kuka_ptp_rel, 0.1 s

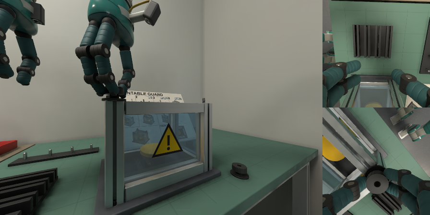R joints 154 46 -105 105 -48 73 106, 396 -5 210, 0 0 -100, -86 50 0, 23, tips 0 -21 146, 12 19 146, -12 20 146. L joints 135 72 -86 105 -61 95 70, 448 172 237, 0 0 -100, 99 13 0, 43, tips 0 31 145, 12 -30 146, -12 -30 146. Torso joints 420. Base. Head -17 0. Camera 187 -27 175, 96 -30 0, -30 -96 0

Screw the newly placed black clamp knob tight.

R: GRIP(26.7)
R: SET_thumb({thumb_x 0.0, thumb_y -1.8, thumb_z 0.2})
R: SET_index({index_x 0.0, index_y 1.7, index_z 0.2})
R: SET_middle({middle_x 0.0, middle_y 1.4, middle_z 0.2})
L: GRIP(43.6)
